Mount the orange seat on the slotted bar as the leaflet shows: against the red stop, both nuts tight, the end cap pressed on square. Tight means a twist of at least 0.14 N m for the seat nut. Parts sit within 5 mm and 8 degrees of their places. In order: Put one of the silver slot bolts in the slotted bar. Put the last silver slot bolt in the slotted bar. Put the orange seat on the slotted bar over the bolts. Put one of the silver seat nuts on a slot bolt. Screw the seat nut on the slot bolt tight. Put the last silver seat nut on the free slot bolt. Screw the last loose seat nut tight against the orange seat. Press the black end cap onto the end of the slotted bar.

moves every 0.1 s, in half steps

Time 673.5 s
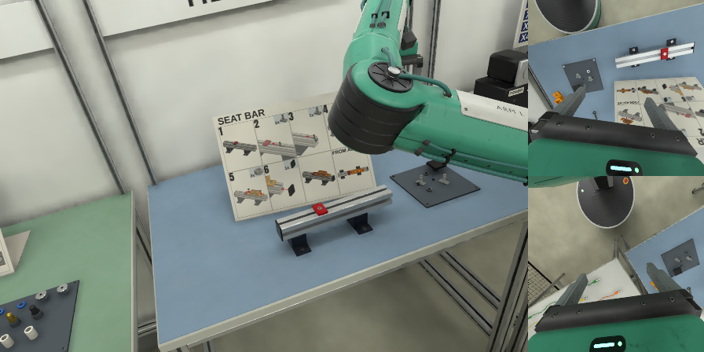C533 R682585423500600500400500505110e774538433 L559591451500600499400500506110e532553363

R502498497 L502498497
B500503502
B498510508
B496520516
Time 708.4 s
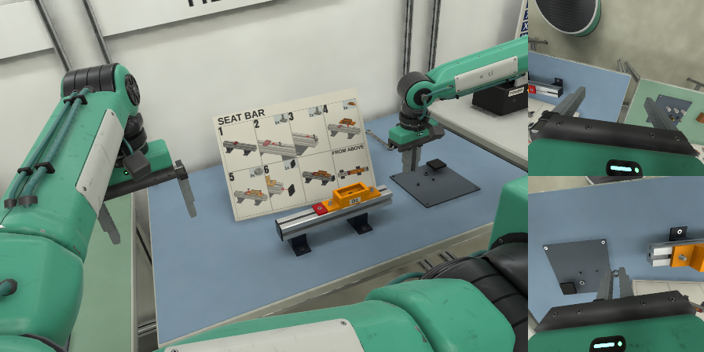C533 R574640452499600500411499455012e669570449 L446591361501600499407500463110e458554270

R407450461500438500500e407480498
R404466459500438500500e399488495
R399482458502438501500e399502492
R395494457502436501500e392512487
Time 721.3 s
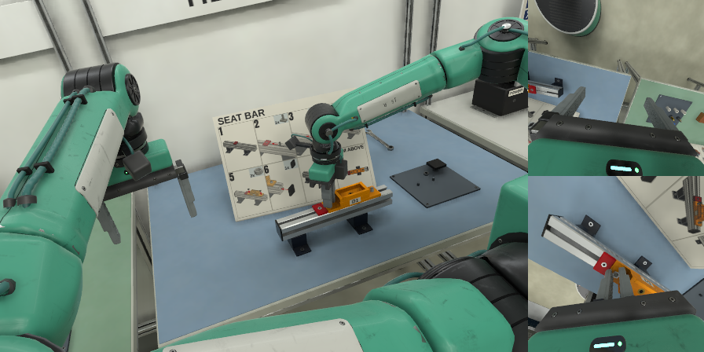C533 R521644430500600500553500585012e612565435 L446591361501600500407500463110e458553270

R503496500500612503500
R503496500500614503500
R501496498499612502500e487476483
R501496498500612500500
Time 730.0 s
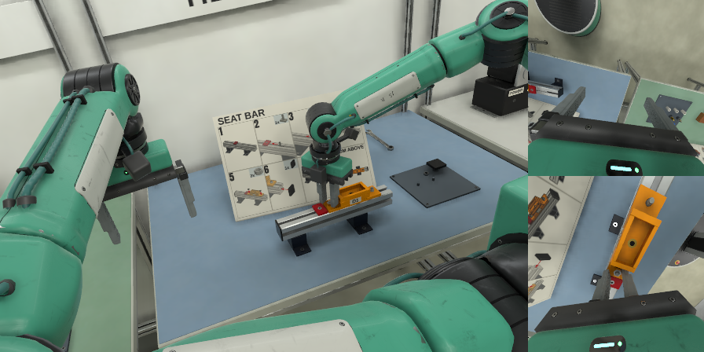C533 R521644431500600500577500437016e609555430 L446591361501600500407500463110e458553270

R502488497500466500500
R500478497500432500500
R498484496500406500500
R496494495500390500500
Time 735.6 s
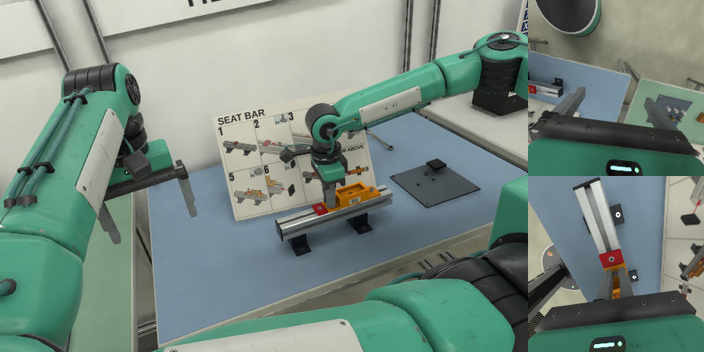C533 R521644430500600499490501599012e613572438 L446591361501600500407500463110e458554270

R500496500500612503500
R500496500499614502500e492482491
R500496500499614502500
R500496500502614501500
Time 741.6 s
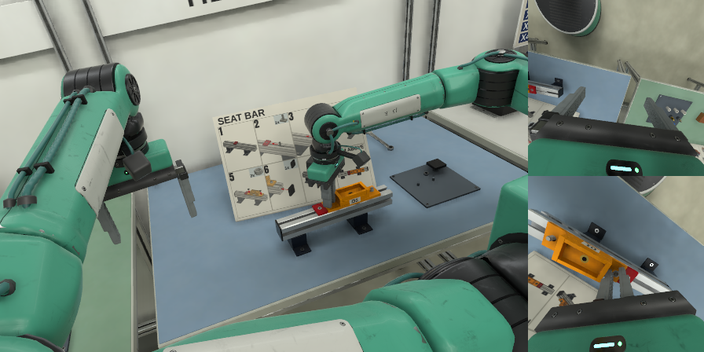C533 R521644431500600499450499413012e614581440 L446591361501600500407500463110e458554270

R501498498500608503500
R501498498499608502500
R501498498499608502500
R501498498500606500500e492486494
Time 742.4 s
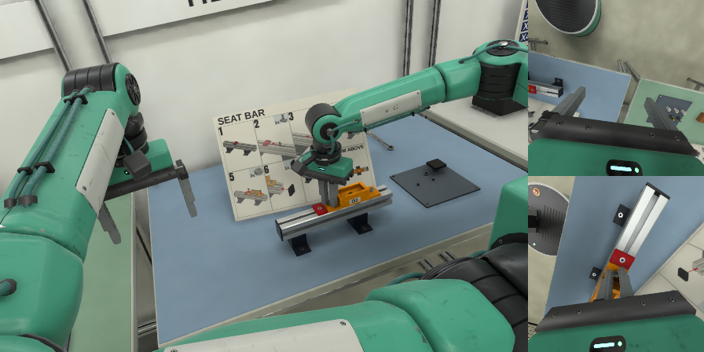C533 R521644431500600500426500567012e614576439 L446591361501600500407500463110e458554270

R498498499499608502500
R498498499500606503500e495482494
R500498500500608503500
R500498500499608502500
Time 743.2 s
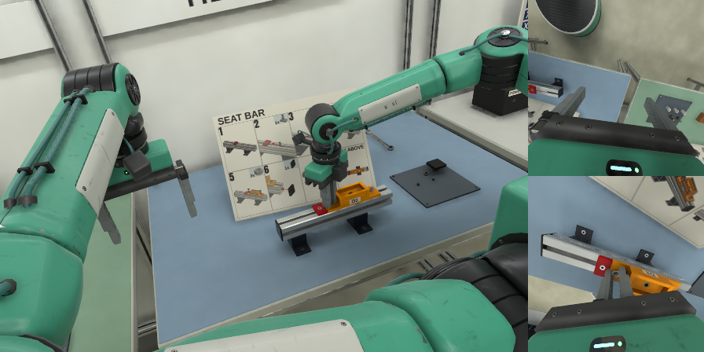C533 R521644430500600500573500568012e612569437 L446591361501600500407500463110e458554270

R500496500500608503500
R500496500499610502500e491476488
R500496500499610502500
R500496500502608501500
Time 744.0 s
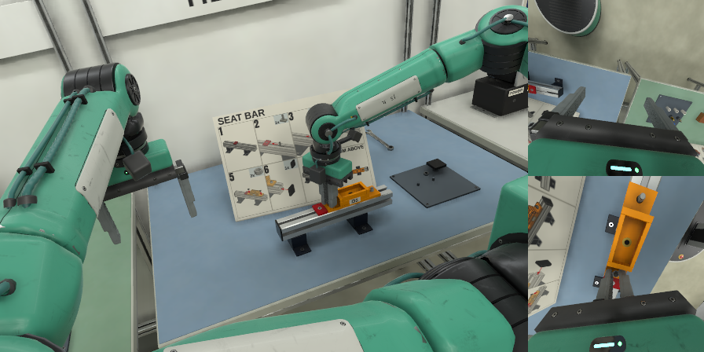C533 R521644430500600500566500425012e610560432 L446591361501600500407500463110e458553270

R500496500500536500500
R500496500502514501500
hold
R500496500500502503500
hold
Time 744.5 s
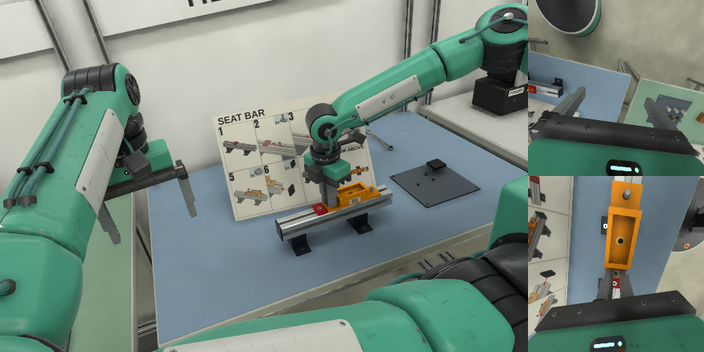C533 R521644430500600499558500418012e610559432 L446591361501600500407500463110e458553270

R503498500500500500500
hold
hold
hold
R503498500500500500515
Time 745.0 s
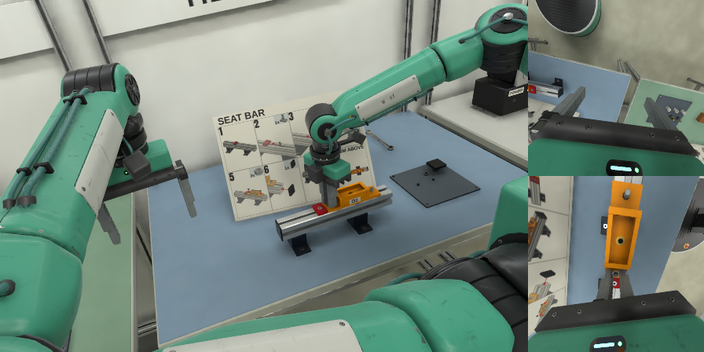C533 R521644430500600499558499419012e610559432 L446591361501600500407500463110e458553270

R503498500500500500504
hold
R502498497
hold
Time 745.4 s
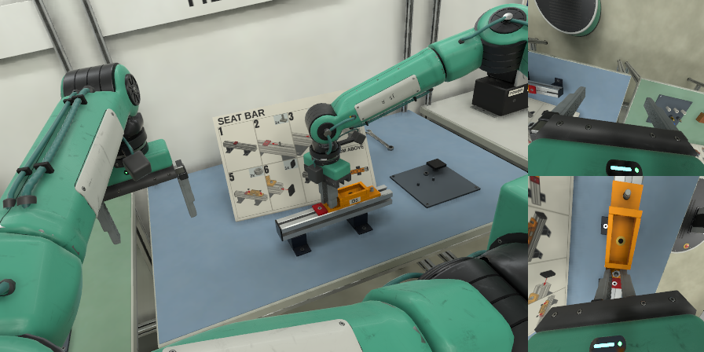C533 R521644430500600499558499419016e610559432 L446591361501600500407500463110e458553270

R501488498
R502474501500500503500
R506458502
R512446504500494500500
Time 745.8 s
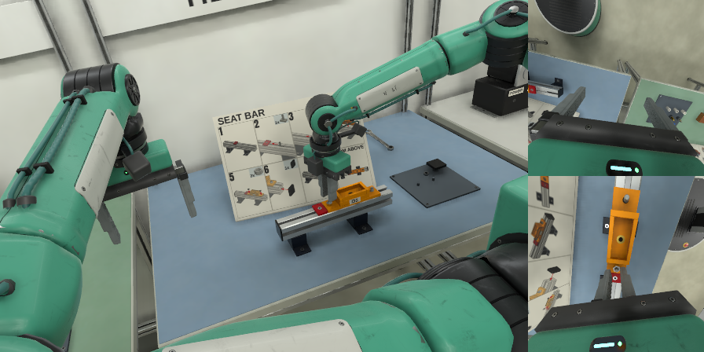C533 R521639431499600499558500419016e611556432 L446591361501600500407500463110e458553270

R542458524500466500500
R579482548500436500500
R599496561501420498500
R604500562501416498506
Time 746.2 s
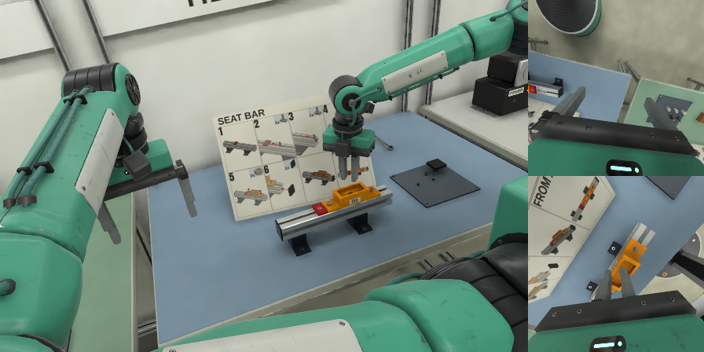C533 R536634440499600500586500449016e626555438 L446591361501600500407501463110e458553270

R602500558501416498500
R602500558500414497500
R600510559498414499500
R596524559500416500500
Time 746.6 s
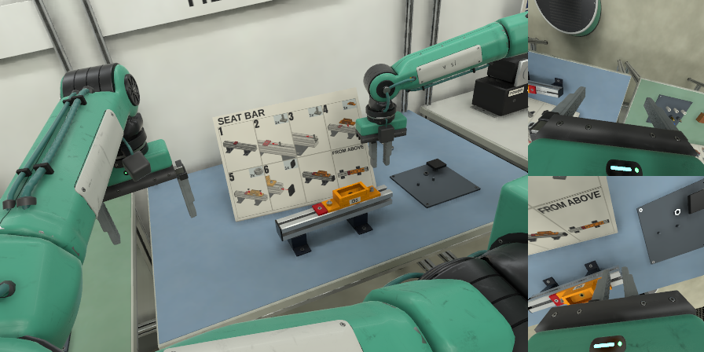C533 R560636455500600499598500521022e648559446 L446591361501600500407501463110e458554270

R596536556500414500500
R594542555501416498500e576536512
R594546555501416498500e574538508
R591546555500414500500e572540504
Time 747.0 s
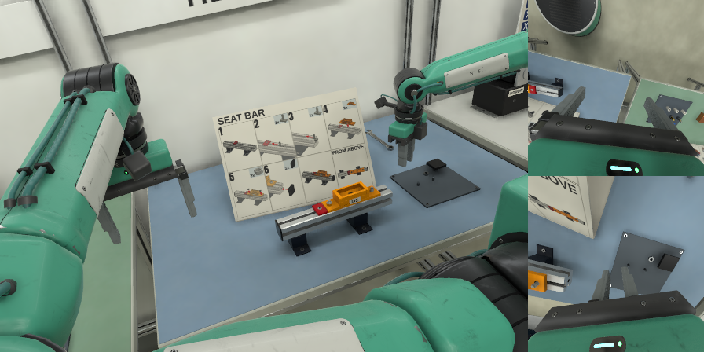C533 R580646468500600500565500576022e667568449 L446591361501600500407501463110e458554270

R591546555500416500500e570538500
R585540550500424500500
R567530537500440500500
R543520522500460500500
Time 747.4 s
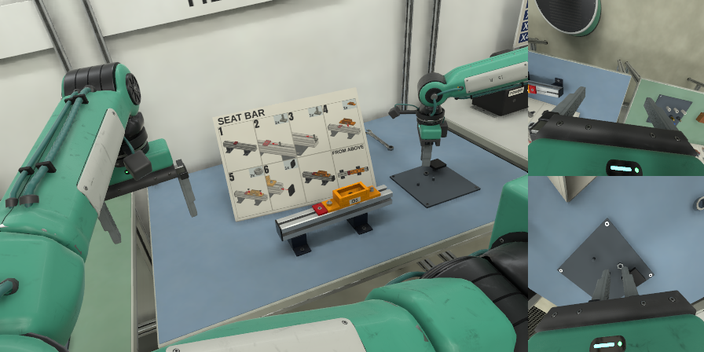C533 R597654478499600499519501598022e681575448 L446591361501600500407500463110e458554270

R522510511500480500500
hold
R503498500
hold
hold
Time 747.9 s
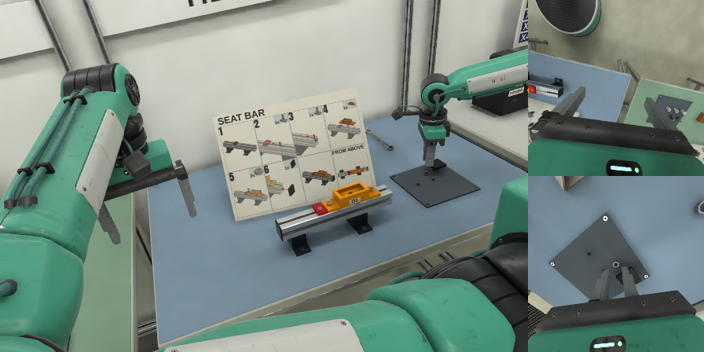C533 R598655479499600499514501599022e683576448 L446591361501600500407500463110e458554270

R501508498500498500500
R501522498
R501534498500498500500
R501538498
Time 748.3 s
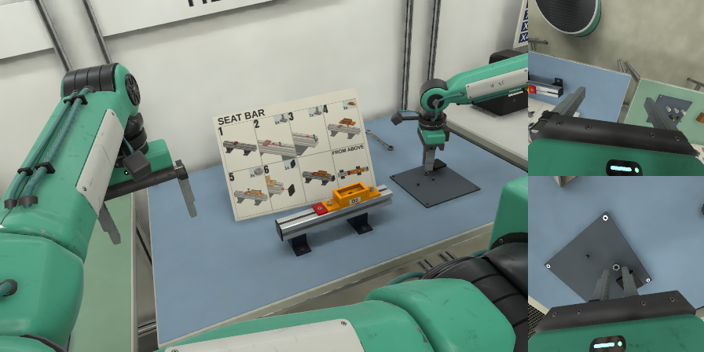C533 R598659479499600499512501599022e682579448 L446591361501600500407500463110e458554270

R503530500
R503520500502500501500
R501508498
hold
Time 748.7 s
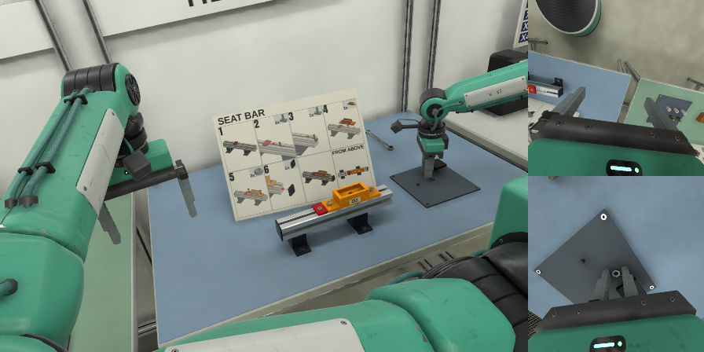C533 R598664479499600500512500599022e682581449 L446591361501600500407500463110e458554270

hold
R503498500500500500478
hold
hold
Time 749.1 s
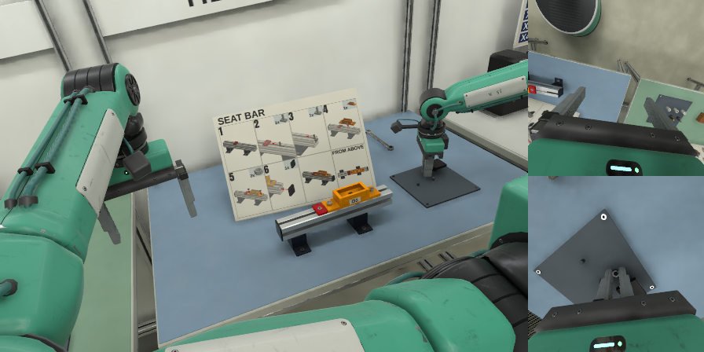C533 R598664479499600500512500599012e682581449 L446591361501600500407500463110e458554270

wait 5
R501498498
hold
hold
R501482498
R501462498500498500500
R495444494500484500500e497474498
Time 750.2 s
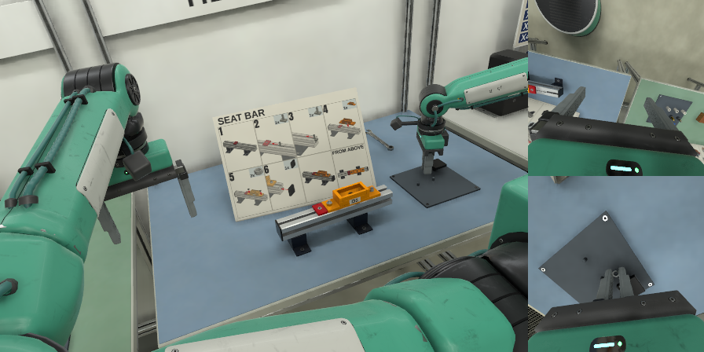C533 R598660479499600500512500599012e682579448 L446591361501600500407500463110e458554270

R486438485500466500500e492466497
R472448474500438500500
R459466465498412499500
R453472460498402499500
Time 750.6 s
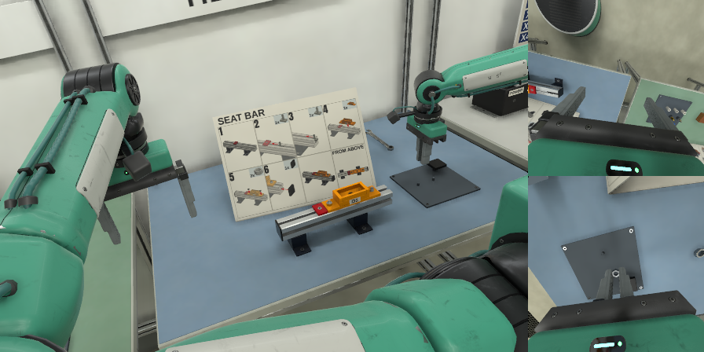C533 R591649473500600500466500594012e679574448 L446591361501600500407500463110e458554270

R454474458500402500500
R454472458499400502500e465492504
R455472459499398502500
R454472461500400500500
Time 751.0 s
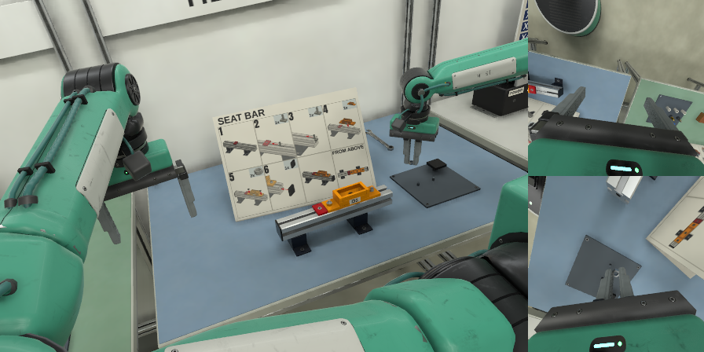C533 R580644465500600499410500543012e671573449 L446591361501600500407500463110e458554270

R454474461500400500500
R454472461500400500500
R453472460500400500500e457494501
R455474459500400500500e456494499
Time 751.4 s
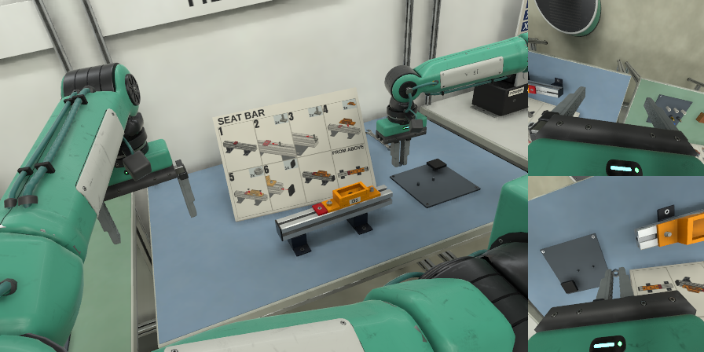C533 R570638456500600499405500468012e662572450 L446591361501600499407500463110e458554270

R454474458500398503500e456500499
R452482457500398503500e451502499
R451490459500402500500
R451498459500410500500
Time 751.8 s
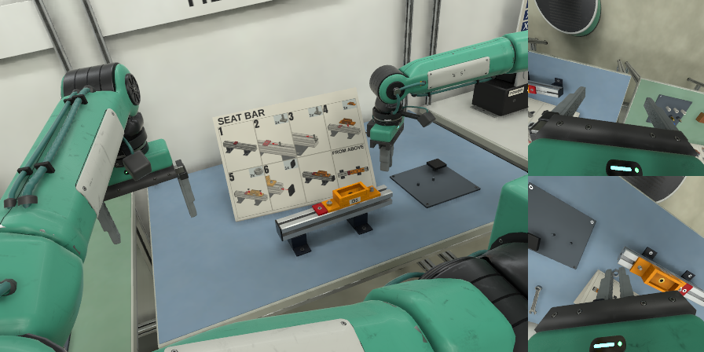C533 R559634447500600499454499411012e652572449 L446591361501600500407500463110e458554270

R454502458502422501500
R463508465502454501500
R475508477500484500500
R488506489
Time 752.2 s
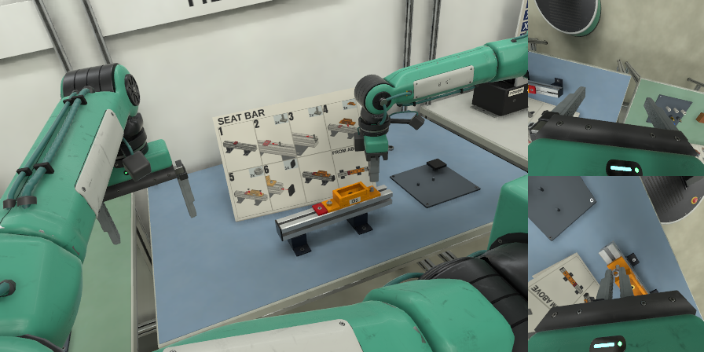C533 R550636440500600500490500401012e643574449 L446591361501600500407500463110e458554270

R499502494
hold
hold
hold
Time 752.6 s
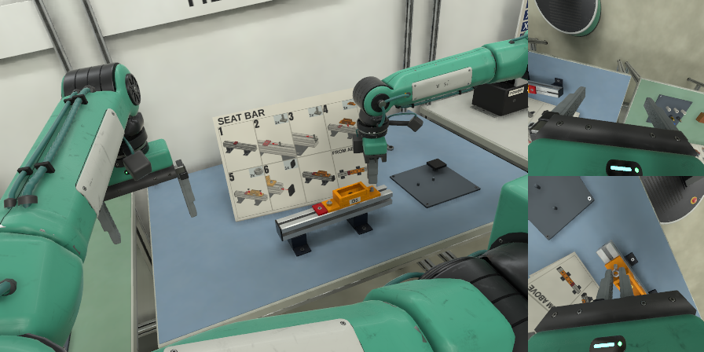C533 R549636439500600499490499400012e642575449 L446591361501600500407500463110e458554270

R501502498500498500500
R501506498
R503510500502498501500
R503510500
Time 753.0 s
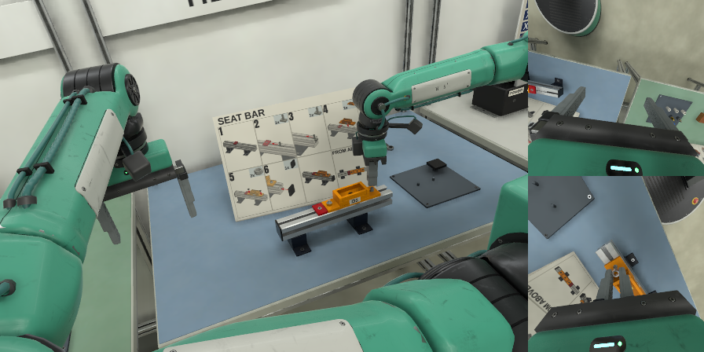C533 R549638439499600500492500400012e642575449 L446591361501600500407500463110e458554270

R503510500500498500500
R503510500
R503508500
R503508500
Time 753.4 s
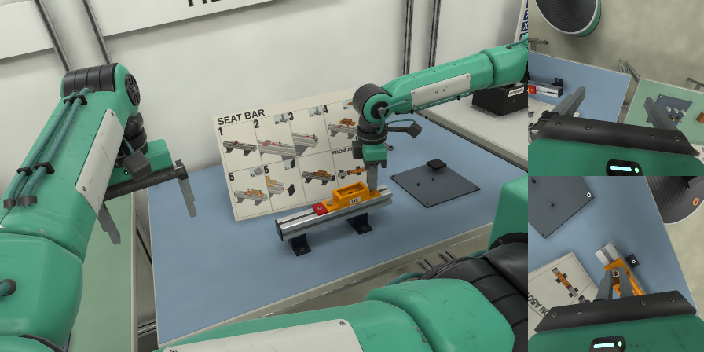C533 R549640440500600500492500400012e642577449 L446591361501600500407500463110e458554270

R503506500
R504504498
R502502497
R501502498
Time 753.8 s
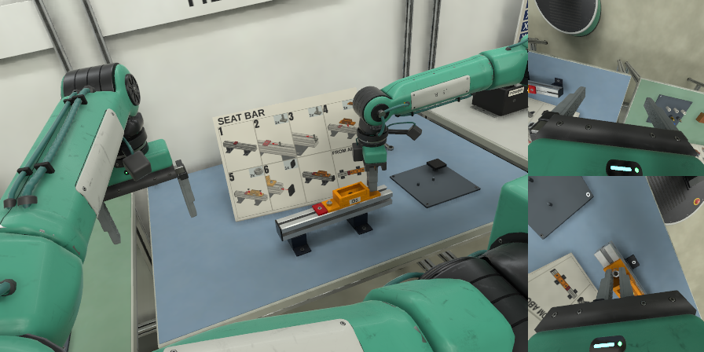C533 R549642439500600500492500400012e642578449 L446591361501600500407500463110e458554270

R503504500
R503506500
R503506500
hold
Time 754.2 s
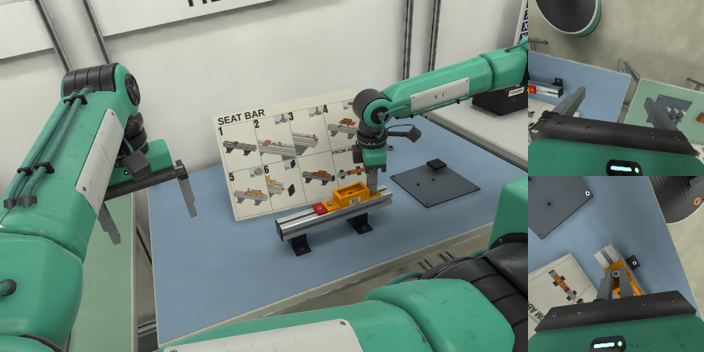C533 R549643440500600500492500400012e642578449 L446591361501600500407500463110e458554270

R504500498
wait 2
R503500500500550500500e498494499
R503500500499598502500
R503500500499614502500e497488498
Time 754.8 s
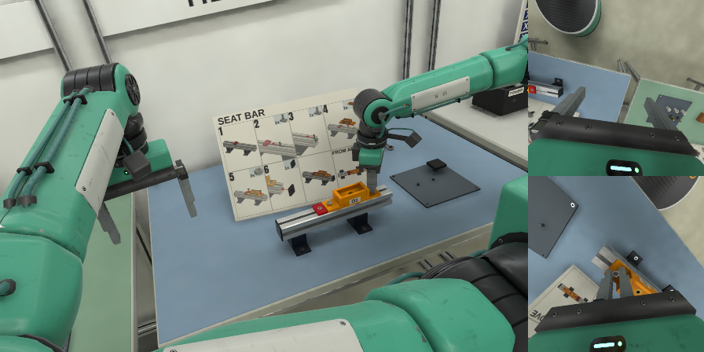C533 R549643440499600500457499410012e642577449 L446591361501600500407500463110e458554270

R503500500500614500500
R503500500500616500500
R503500500499616502500
R503500500499618502500e495486496
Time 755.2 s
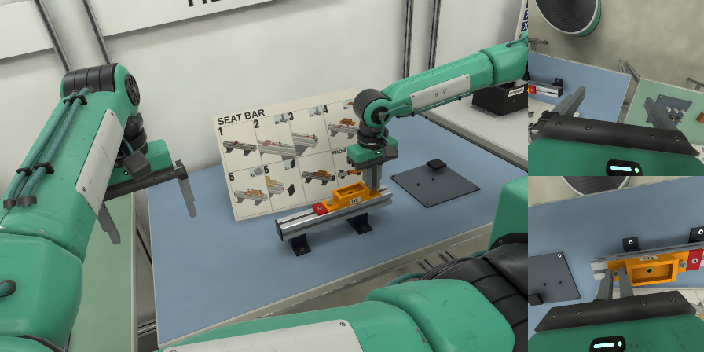C533 R549643440499600500403499476012e642575448 L446591361501600500407500463110e458554270

R503500500500616500500
R504500498500616500500
R504498498499616502500
R504498498499616502500e494480495
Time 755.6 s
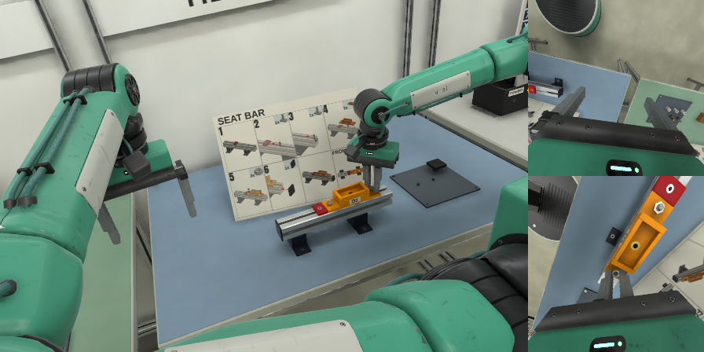C533 R549643440499600499421500561012e641571448 L446591361501600500407500463110e458554270

R502498497500614500500
R502498497500614500500
R501498498500616500500
R503498500500616500500e490480493
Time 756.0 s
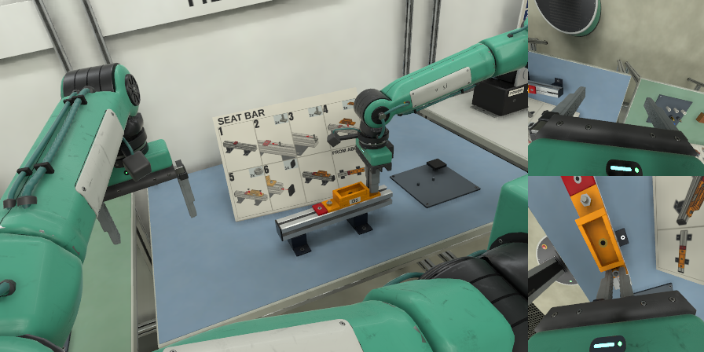C533 R549643440499600500497500600012e640567447 L446591361501600500407500463110e458554270

R504498498500616500500
R504498498500614500500
R503498500499616502500e490476490
R503498500499614502500
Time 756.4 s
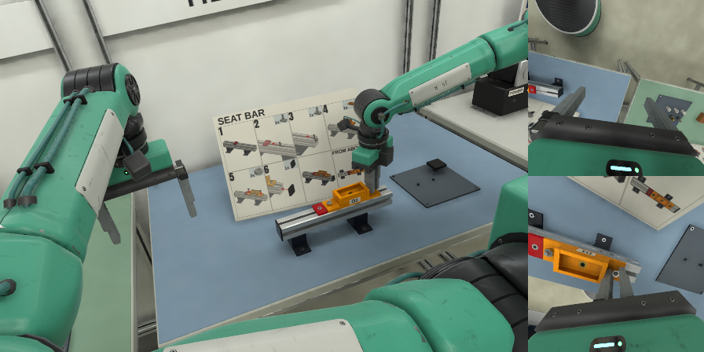C533 R549643439499600499576501566012e639561445 L446591361501600500407500463110e458554270

R501498498500616500500
R501498498500616500500
R503498500500616500500
R503496500500614500500e485468484
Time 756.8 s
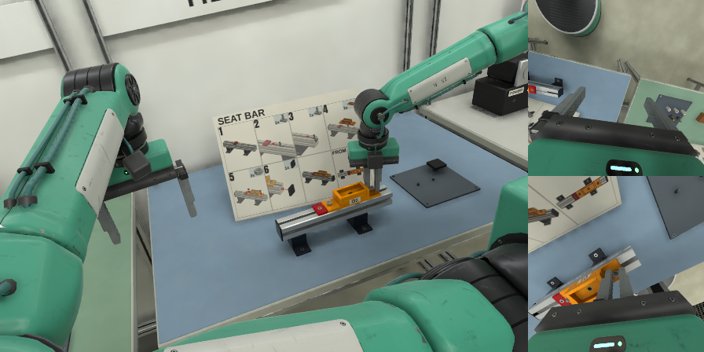C533 R549643439499600500598501483012e637556442 L446591361501600500407500463110e458554270

R503496500500606500500
R503496500500566500500
R503498500500524500500
hold
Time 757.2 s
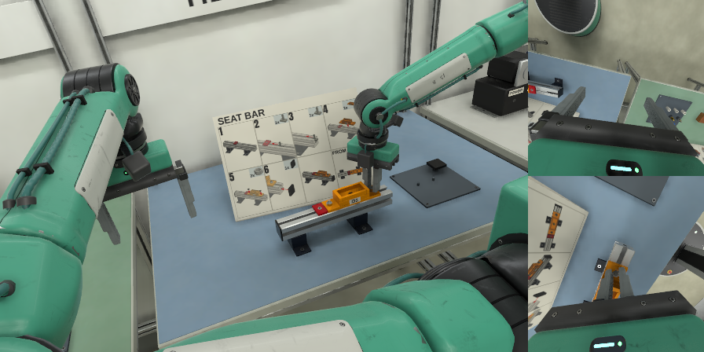C533 R549643439500600500577500436012e635551440 L446591361501600500407500463110e458554270

hold
R503498500500500500515
R503498500502500501504
R503496500502494501500
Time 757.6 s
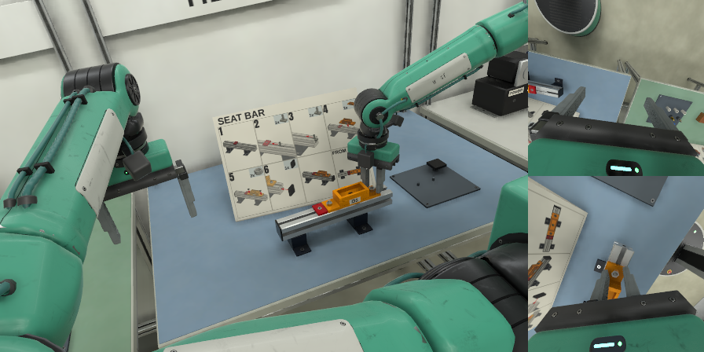C533 R550643439499600500577500436018e635551440 L446591361501600500407500463110e458554270

R503490500500466500500
R507484500500432500500
R512486501500406500500
R512494501500392500500
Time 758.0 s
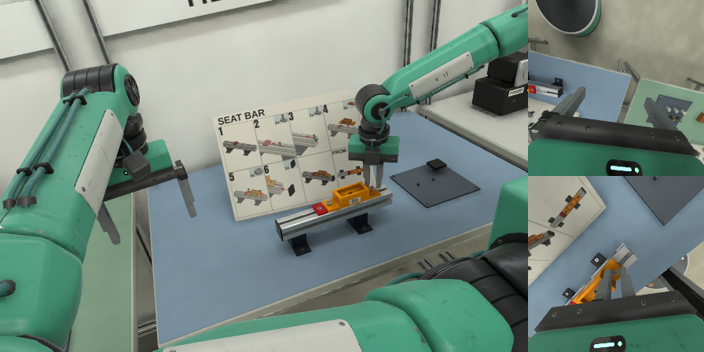C533 R550641440499600500597501477016e638554442 L446591361501600500407501463110e458554270

R507500500500384500500
R503500500502384501500e504526511
R503500500503384500500
R502498497501384498500
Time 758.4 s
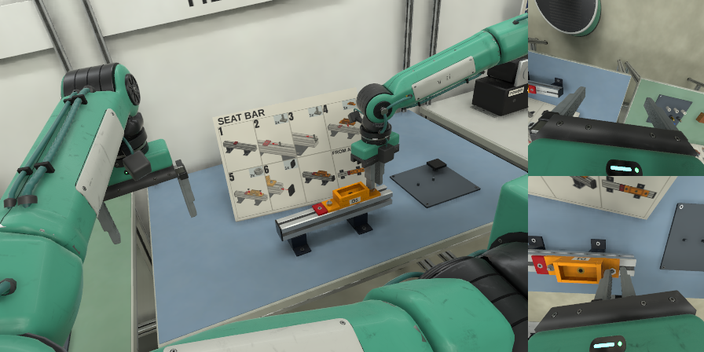C533 R551641440499600500579501561016e641560445 L446591361501600500407500463110e458554270

R504498498500384500500
R503498500500386500500
R503500500500384500500
R501500498500382500500e501520506
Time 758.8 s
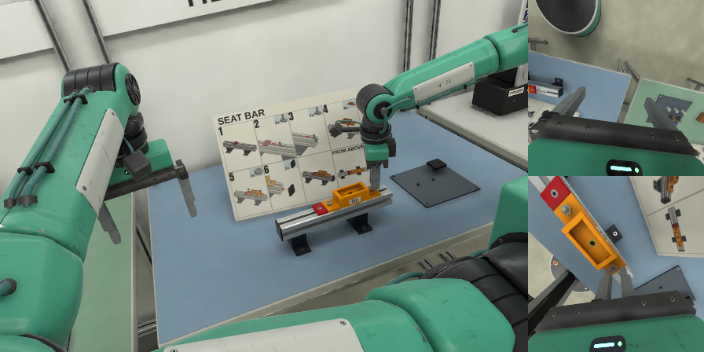C533 R551641440500600500502500600016e642566447 L446591361501600500407500463110e458554270

R501498498502382501500
R504498498502384501500
R504498498500386500500
R503498500501384498500
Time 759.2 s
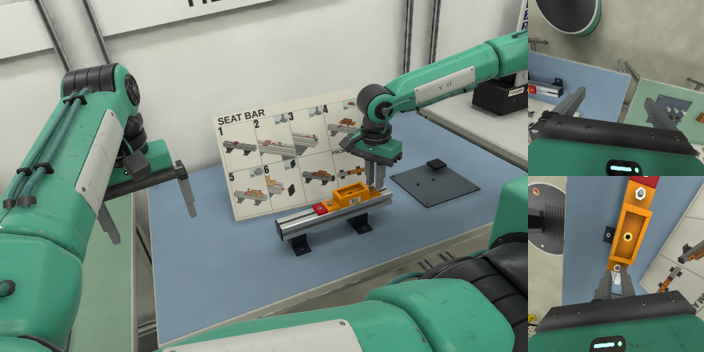C533 R551641440499600499423500564016e643570448 L446591361501600500407500463110e458554270

R503500500501384498500e496514502
R501498498500382500500
R501498498500384500500
R504500498500384500500
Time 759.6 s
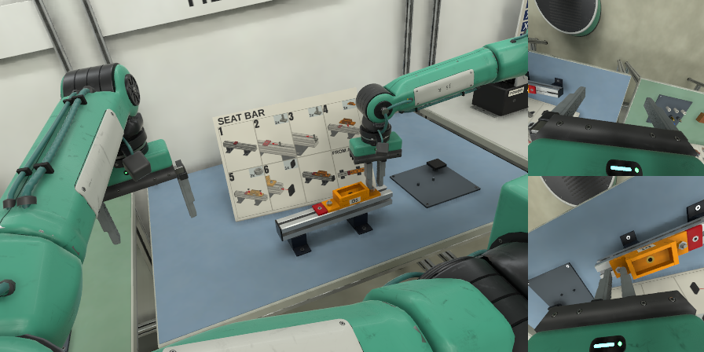C533 R551641440499600500402499479016e643574449 L446591361501600500407500463110e458554270

R504498498500386500500
R501498498502384501504e497508500
R501498498502384501500
R502498497501390498500
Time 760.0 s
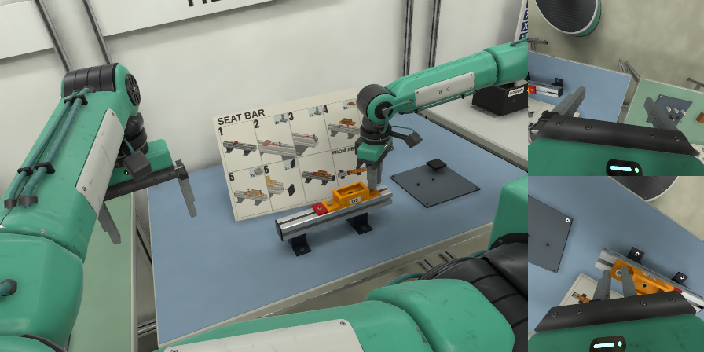C533 R551641440499600500445499417020e644576449 L446591361501600500407500463110e458554270

R503498500501432498500
hold
hold
R504500498500500500500
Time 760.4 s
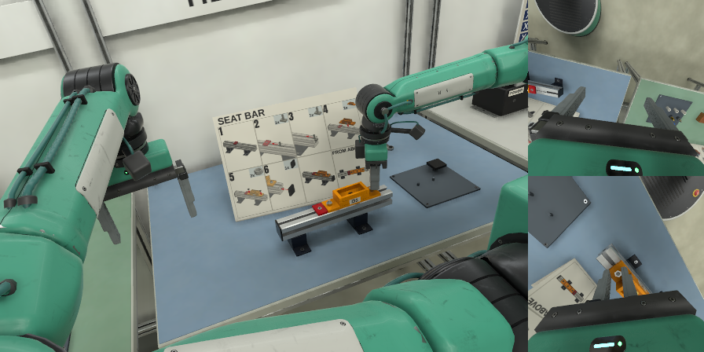C533 R551641440500600500483500401020e644577449 L446591361501600500407500463110e458554270

hold
R501500498
R495502496
R491508496
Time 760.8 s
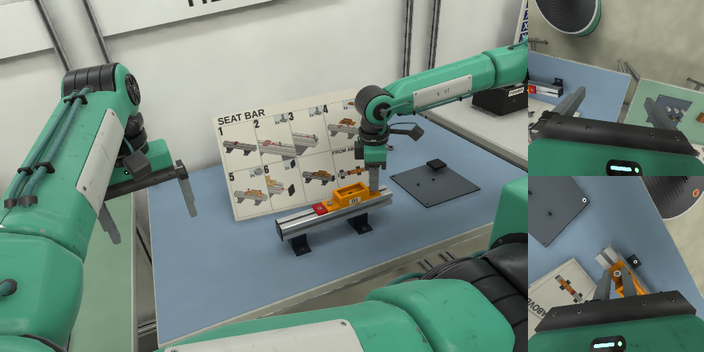C533 R550642440500600500483500401020e643578449 L446591361501600500407500463110e458554270

R494512495
R500512497
hold
R504502498500500500480
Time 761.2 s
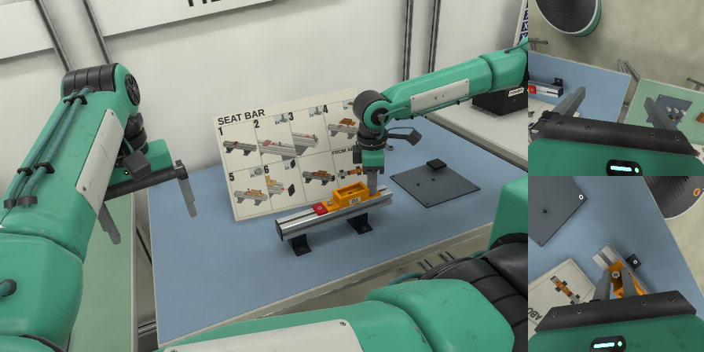C533 R549644439500600500483500401020e642579449 L446591361501600500407500463110e458554270

hold
hold
hold
R503498500500508503500
